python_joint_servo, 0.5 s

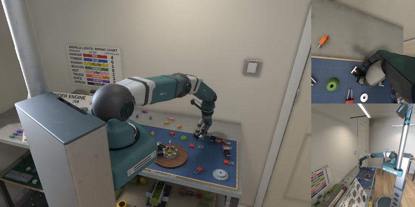R joints -4 94 31 55 16, 676 69 35, -59 12 -80, 78 -16 -60, 10, tips 15 29 123, 16 63 124, 7 44 69. Torso joints 838. Base. Camera -278 -458 794, 66 59 -47, 66 -75 -1
arm.servo_j([-0.073, 1.636, 0.545, 0.960, 0.273])
arm.gripper.move(0.010)
arm.move_thumb(0.015, 0.029, 0.123)
arm.move_index(0.016, 0.063, 0.124)
arm.move_middle(0.007, 0.044, 0.069)
torso.move(0.838)
base.move(0.000, 0.000, 0.000)

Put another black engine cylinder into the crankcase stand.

arm.servo_j([-0.073, 1.393, 0.823, 0.925, 0.273])
arm.gripper.move(0.000)
arm.move_thumb(0.017, 0.047, 0.118)
arm.move_index(0.018, 0.048, 0.119)
arm.move_middle(0.007, 0.044, 0.064)
